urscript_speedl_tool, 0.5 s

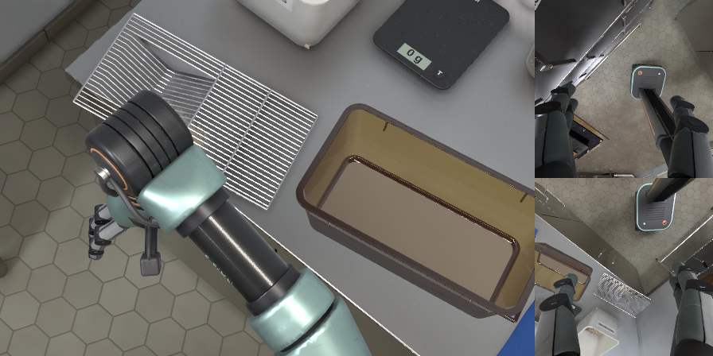R -91 911 330, 0 100 0, -100 0 -8, 126, tips 0 -75 146, 12 74 147, -12 74 147. L -784 1000 327, 0 100 0, 100 0 8, 126, tips 0 75 145, 12 -74 147, -12 -74 147. Camera 1348, 3 91 40, 100 -3 0

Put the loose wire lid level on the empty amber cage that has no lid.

speedl(in_tool([0.000, 0.000, -0.088, 0.00, 0.00, 0.00]), a=5) # right
rq_move(0) # right
set_thumb([0.000, 0.000, 0.000]) # right
set_index([0.000, 0.000, 0.000]) # right
set_middle([0.000, 0.000, 0.000]) # right
speedl(in_tool([-0.001, 0.001, -0.087, 0.00, 0.00, 0.00]), a=5) # left
rq_move(0) # left
set_thumb([0.000, 0.000, 0.000]) # left
set_index([0.000, 0.000, 0.000]) # left
set_middle([0.000, 0.000, 0.000]) # left
